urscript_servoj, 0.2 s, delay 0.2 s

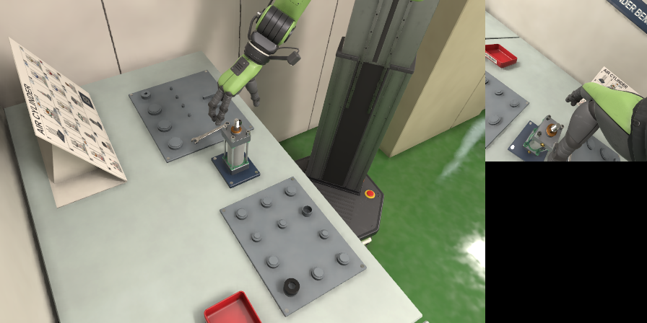R joints 5 23 123 -99 41, 462 -303 219, 0 0 -100, 80 -60 0, 96, tips 15 -12 123, 24 106 124, 6 106 125, -10 40 66. Torso joints 894. Base. Camera 1134 -62 881, -61 -20 -77, -35 94 3
servoj([0.0901, 0.4086, 2.1542, -1.7304, 0.7154])
rq_move(0)
set_thumb([0.015, -0.012, 0.123])
set_index([0.024, 0.106, 0.124])
set_middle([0.006, 0.106, 0.125])
set_ring([-0.010, 0.040, 0.066])
set_torso([0.894])
set_base([0.000, 0.000, 0.0000])

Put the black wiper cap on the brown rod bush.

servoj([0.0926, 0.4029, 2.1533, -1.7319, 0.7118])
set_base([0.000, 0.000, 0.0979])
